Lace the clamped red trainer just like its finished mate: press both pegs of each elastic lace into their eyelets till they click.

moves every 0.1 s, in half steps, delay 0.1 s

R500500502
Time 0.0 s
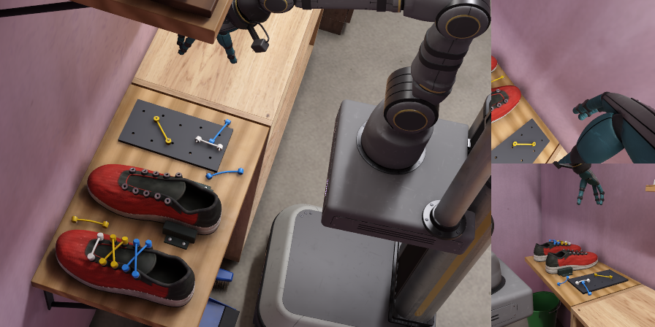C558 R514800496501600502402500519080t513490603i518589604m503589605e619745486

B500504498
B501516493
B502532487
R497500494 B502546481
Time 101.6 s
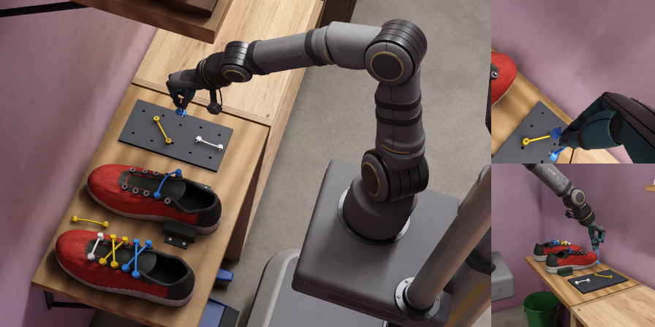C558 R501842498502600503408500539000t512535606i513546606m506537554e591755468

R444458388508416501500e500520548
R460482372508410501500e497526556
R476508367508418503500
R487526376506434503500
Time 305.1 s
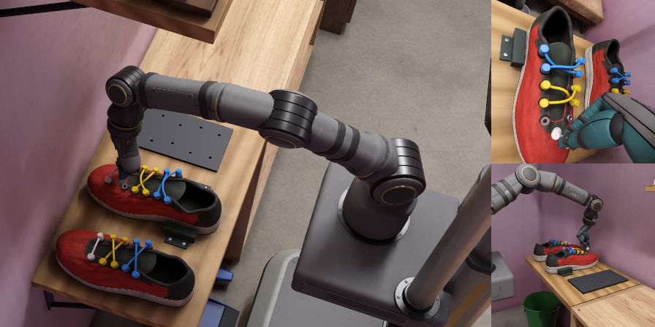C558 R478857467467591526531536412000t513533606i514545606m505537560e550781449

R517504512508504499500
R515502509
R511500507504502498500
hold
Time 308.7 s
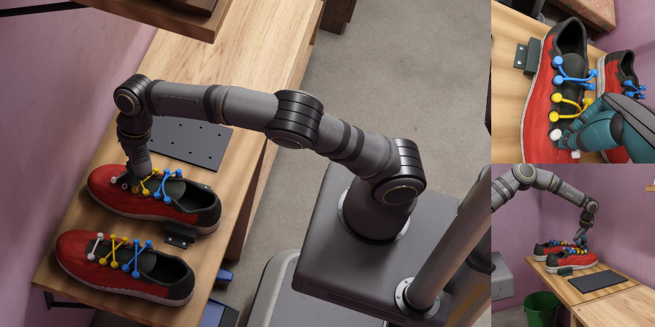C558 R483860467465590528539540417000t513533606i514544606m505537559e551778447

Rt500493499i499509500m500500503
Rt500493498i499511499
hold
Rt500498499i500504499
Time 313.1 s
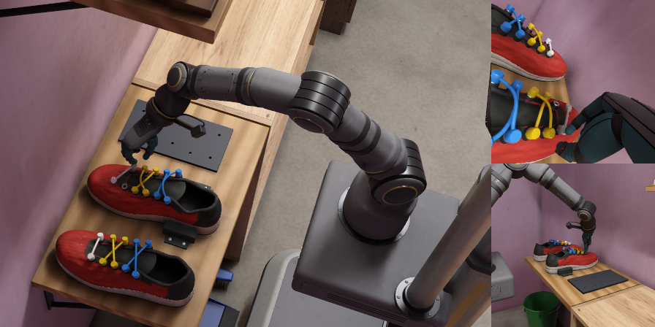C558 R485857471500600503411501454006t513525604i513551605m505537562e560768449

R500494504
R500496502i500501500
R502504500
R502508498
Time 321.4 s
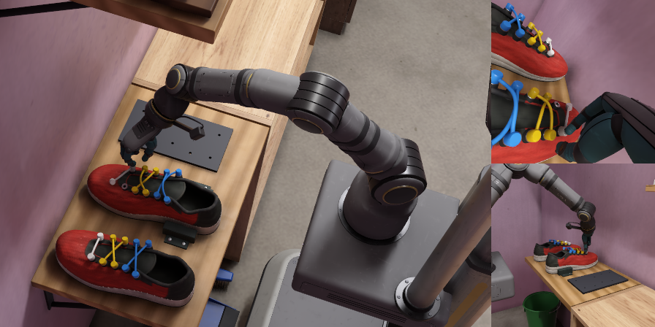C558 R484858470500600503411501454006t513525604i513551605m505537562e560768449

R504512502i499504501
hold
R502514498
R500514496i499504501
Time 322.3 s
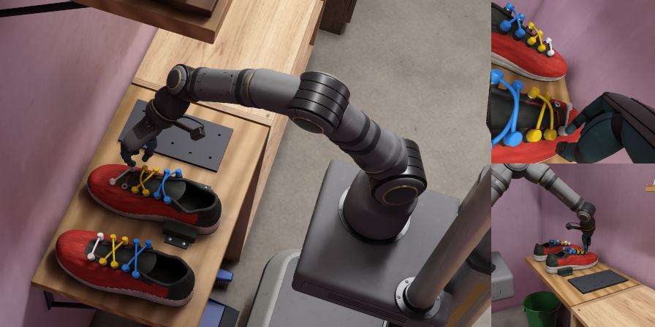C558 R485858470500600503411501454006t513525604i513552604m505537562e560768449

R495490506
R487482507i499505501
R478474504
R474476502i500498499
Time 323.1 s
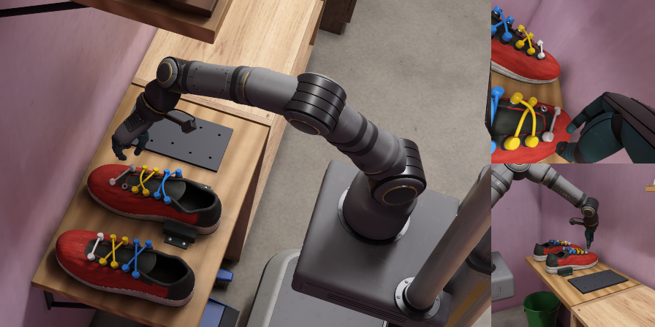C558 R480853471501600503411502454007t513525604i513554605m505537562e559770449

hold
hold
R518502500
R538502500
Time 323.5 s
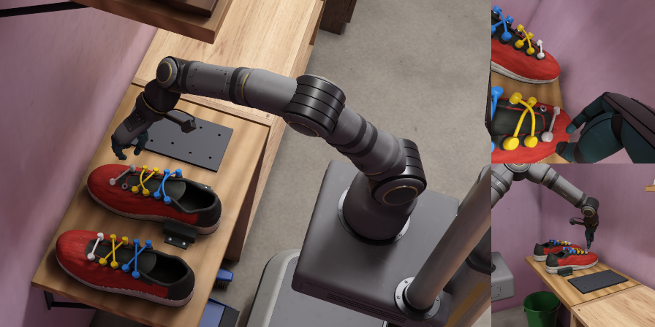C558 R480853471501600503411502454007t513525604i513553605m505537562e559770448

R555504497500500498500
R559506495
R545512494
R529516495500500498500
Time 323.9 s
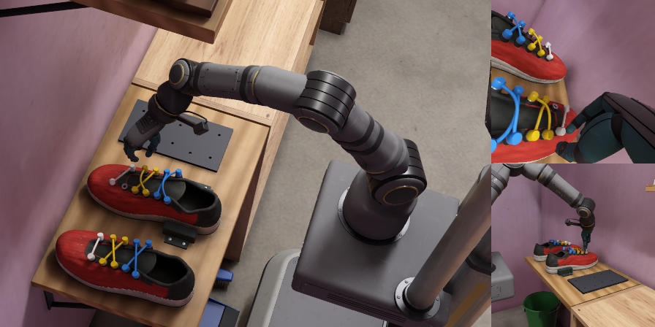C558 R488854470501600503411502454007t513525604i513553605m505537562e563766448

R512516497500500500500
R504512498498500502500
R500508498
R500506498
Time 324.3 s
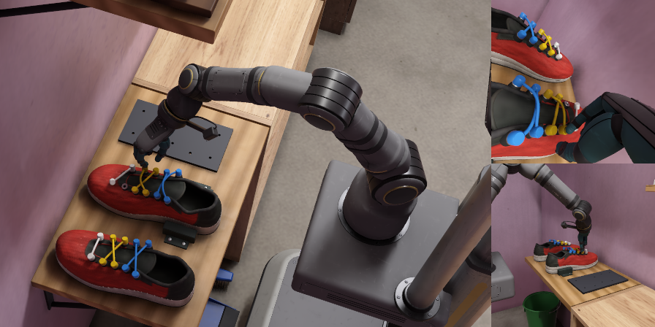C558 R491856470501600503411502454007t513525604i513553605m505537562e564765448

R500506498
R500506498
R498508498i500501500
hold
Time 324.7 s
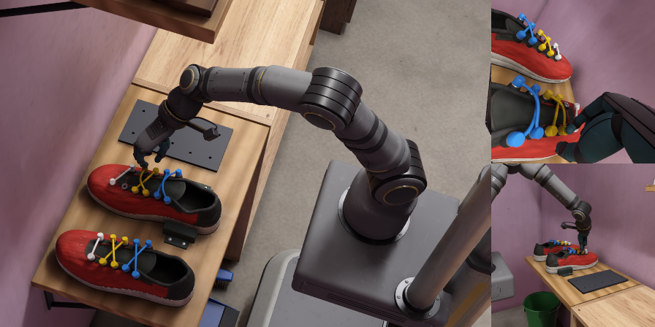C558 R491857469500600502411501454006t513525604i513552605m505537562e564765448

R500510500
R502510500i500503501
R504512502
R504512500
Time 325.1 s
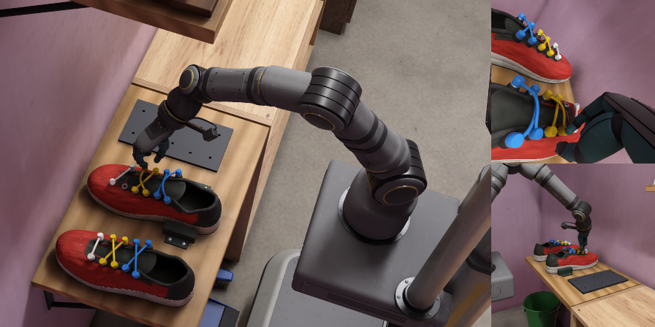C558 R491857469500600502411501454006t513525604i513551604m505537562e564765448

R502514498i499504501
R500516496
hold
Ri499504502
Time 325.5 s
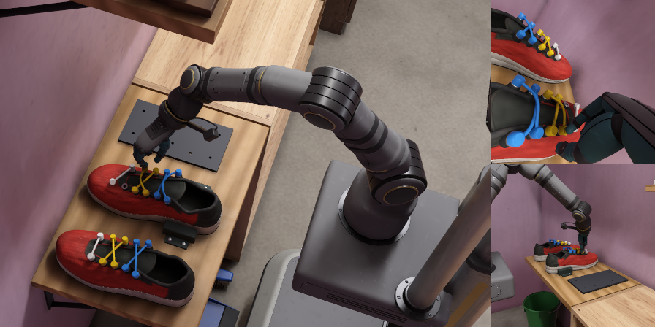C558 R491857469499600502411500454006t513525604i513552605m505537562e564765449

hold
Ri499505502
hold
Ri499506501
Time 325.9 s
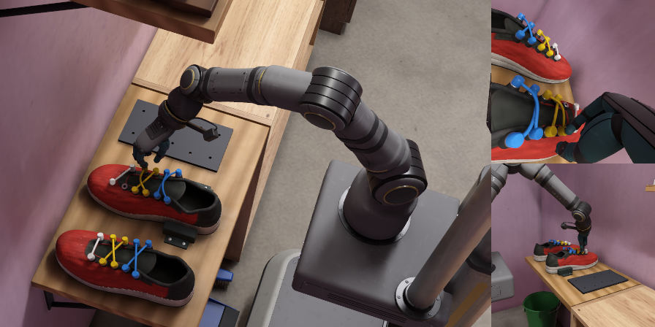C558 R491857469499600502411500455006t513525604i513551605m505537562e564765449

R502512498
R502504502i499507501
R498496504i499507502
R491486505
R482478504
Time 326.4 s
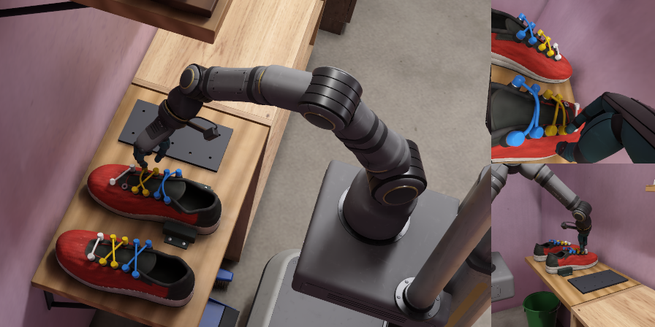C558 R491856470500600502411501454008t513525604i512555606m505537562e564765449

R474474504i500499499
R474478502i501496499
hold
Ri500498499
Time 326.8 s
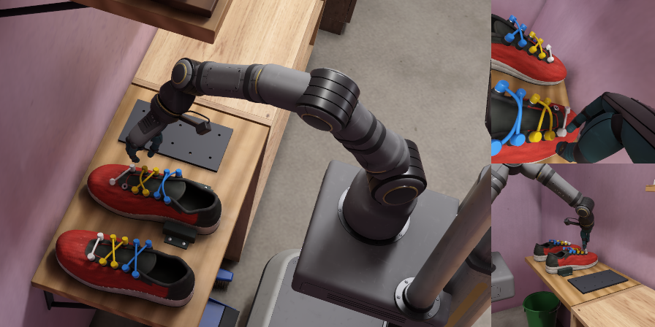C558 R487853470501600502411502454008t513525604i513555606m505537562e564765448

R498498502
hold
hold
R520502498
R539504494502500498500e521484490
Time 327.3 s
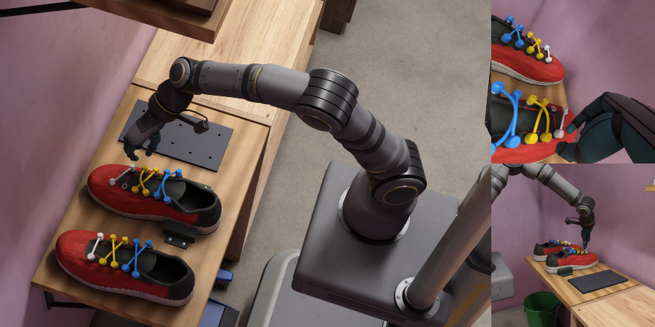C558 R486852470501600502411502454007t513525604i513553605m505537562e563766448

R555506491
R555506491502500496500
R543510492
R525514492
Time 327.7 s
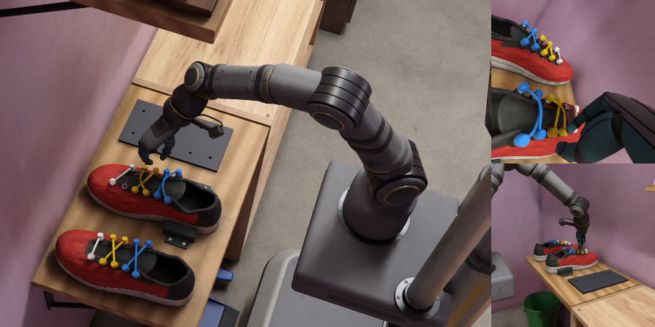C558 R495853469502600503411503454007t513525604i513553605m505537562e568762447

R510516497500500500500
R502514500498500504500
R500510502
R500508500
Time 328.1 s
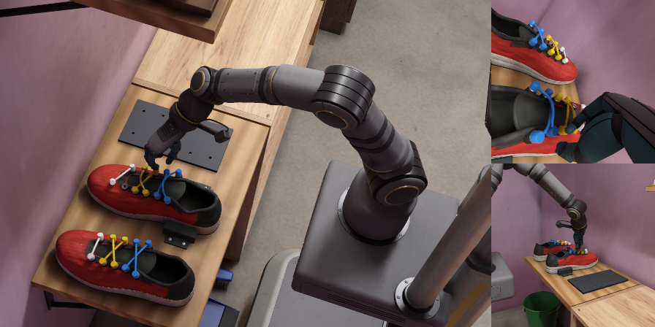C558 R497855468501600503411502454006t513525604i513552605m505537562e569762447

Ri500501501
R498508498
R498508496i500502501
Ri500503501
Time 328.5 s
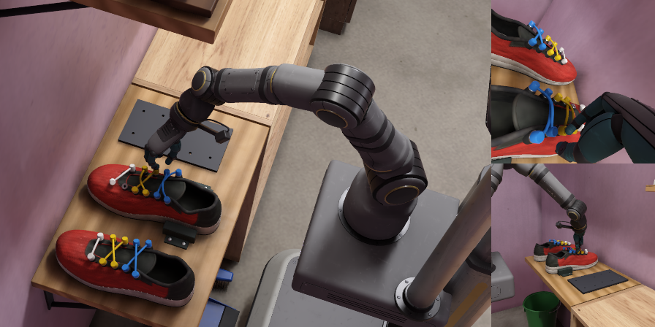C558 R496855468500600503411501454006t513525604i513551605m505537562e569762448

R502510498
R504512500i499505501
hold
R504514500i499506501
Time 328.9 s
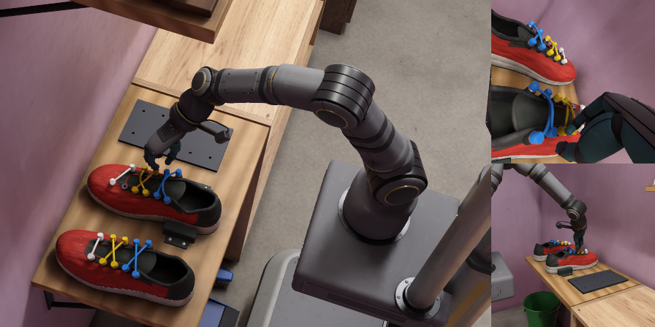C558 R496856468499600503411501454006t513525604i513551605m505537562e569762448

R502516498i499505502
R500516496i499505502
Ri499506502
hold
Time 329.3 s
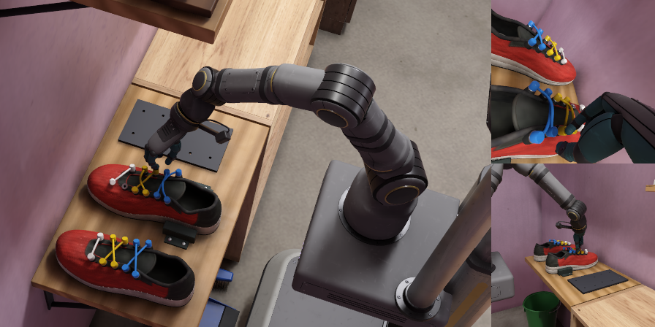C558 R496856468499600502411500455006t513525604i513551605m505537562e569762448

hold
R502510498i499508502
R500502502
R496492504
R487482505i499508501
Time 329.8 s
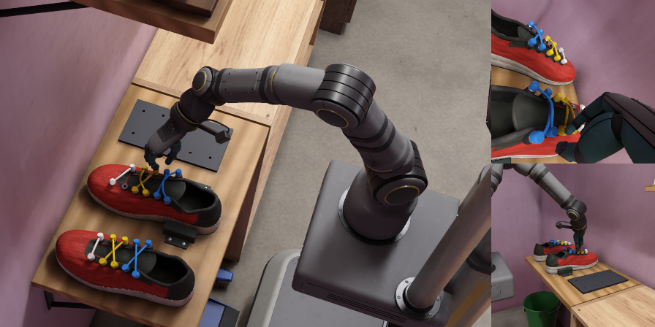C558 R497855468499600502411501454006t513525604i513552606m505537562e569762448

R478476504
R472474501i500498499
R478484500i501495499
hold
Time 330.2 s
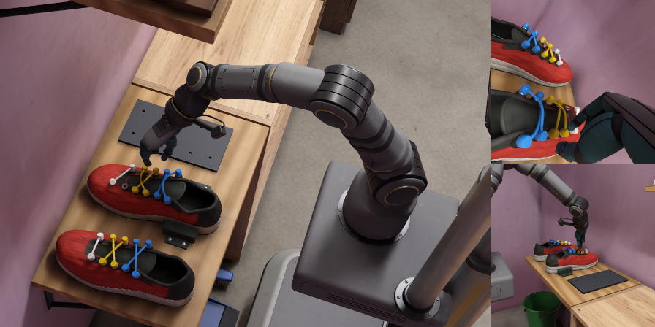C558 R494852468500600503411502454009t513525604i512558606m505537562e568762447

R496498502
hold
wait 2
R518500500498494502500
R536502499498490502500
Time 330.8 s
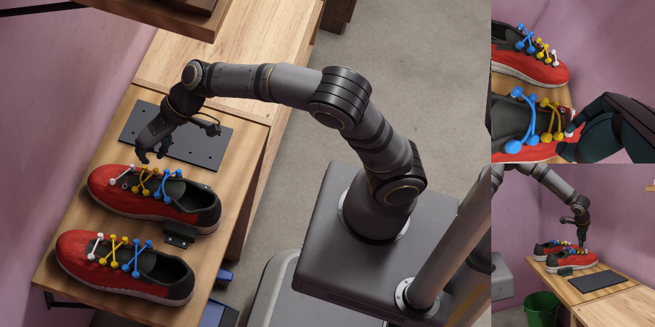C558 R492851468500600503411502454007t513525604i513554606m505537562e568762447

R554504499498486502500
R558506497500486502500
R545510496
R527514494500494500500
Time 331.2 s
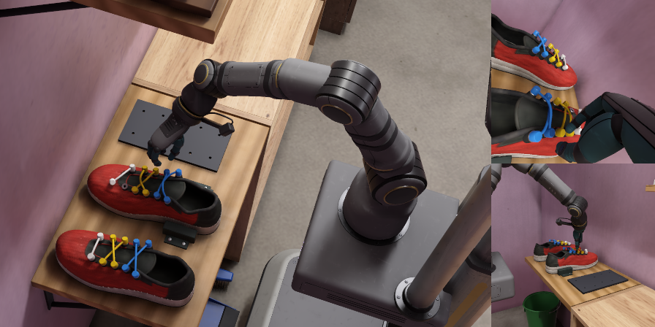C558 R499852468499600502414500449007t513525604i513554606m505537562e572760449

R510514497498498500500
R504514498
R500508500498500502500
R500506500
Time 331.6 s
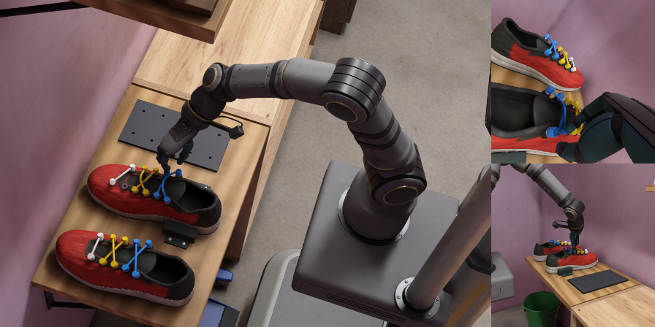C558 R503854467498600501416499446007t513525604i513554606m505537562e573759449

R498506498i500499500
R498508498
R498508498i499500500
R498510498
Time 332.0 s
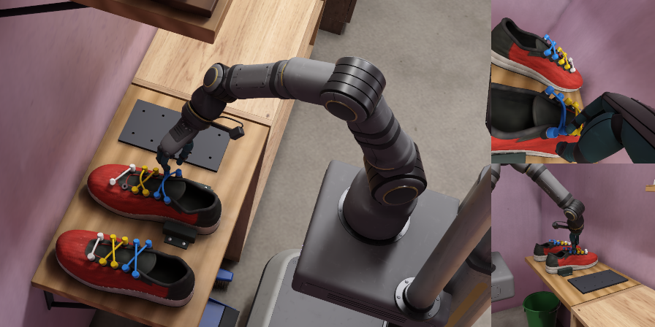C558 R502854467497600501416498447006t513525604i513552605m505537562e573759450

R500510500
R502512502
hold
R504514502i499503500
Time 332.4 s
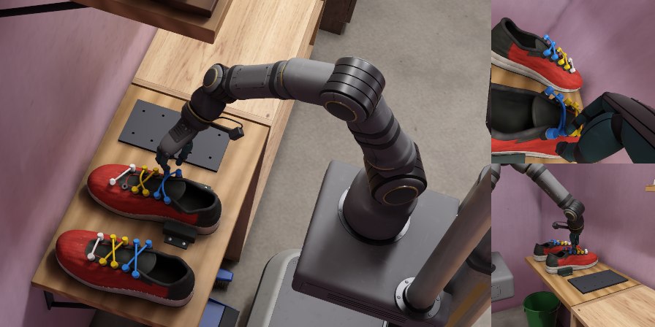C558 R502854467497600500416498447006t513525604i513551605m505537562e572759450

R502514500
R500516498i499503501
hold
hold
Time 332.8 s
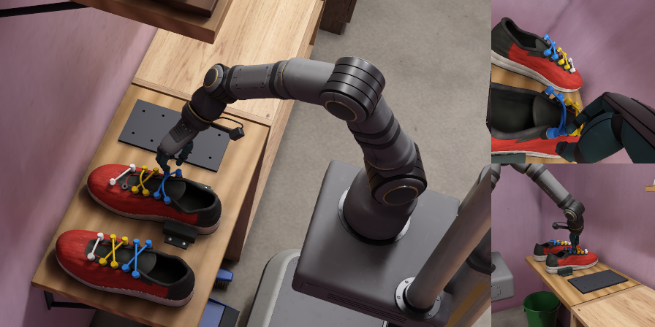C558 R502854467497600500416497447006t513525604i513552604m505537562e572759450

hold
R502508502i499504502
R502500504i499505502
R495490506
R487480505
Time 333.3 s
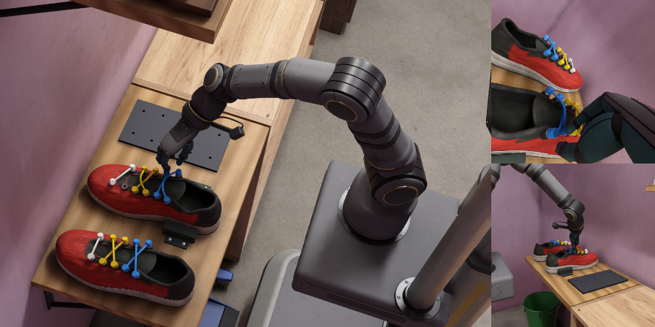C558 R502854467497600500416498446006t513525604i513552606m505537562e573759450

R476474502e495502489
R470474499i500498499
R474482498
hold
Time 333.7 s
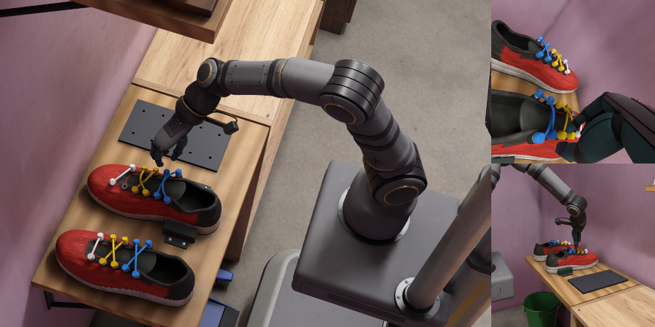C558 R499850467498600501416499446007t513525604i512554606m505537562e572760449

hold
hold
hold
R490502499500518500500i500499500
R480502498500538498500t500506499i501492498
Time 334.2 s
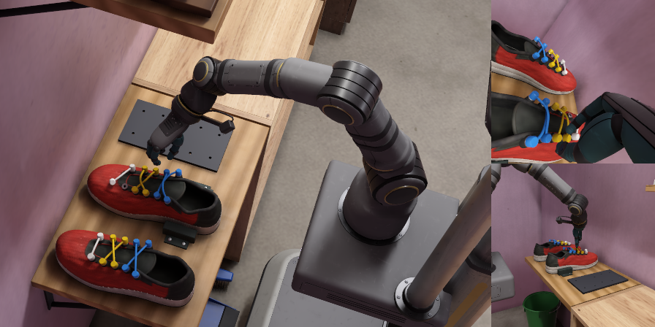C558 R498850467498600501416499447007t513525604i513553605m505537562e571760448

R466502495500564498500t500501500i500498500
R457502492500582498500t501504499i501495499
R451504491502594496500t501512496i502488496m500500498
R447506491500600496500t500501500i500499500m500500501e485518422
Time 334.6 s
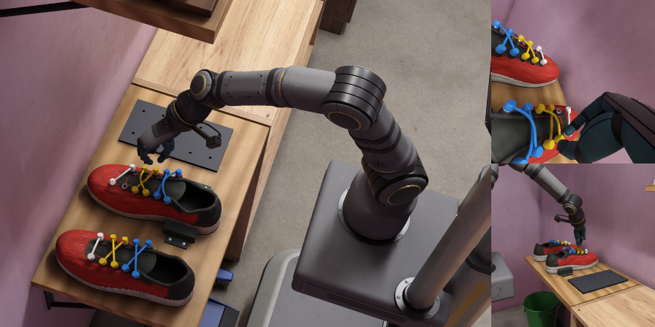C558 R491850466500600501402500480001t513529603i514548605m505537562e573759445

R445508489500602496500t500505499i501495498m500500499e468546385
R443510489500602498500t500494502i499508502m500500501e455580351
R443512487502598498500t500495502
R445514485502592500500
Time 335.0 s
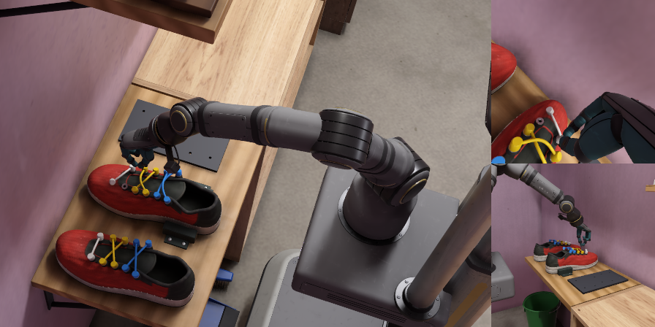C558 R482852465504600499408504538000t513531603i514546604m505537562e568765429

R455516486502576500500
R467516491502560500500
R480510496502536500500
hold
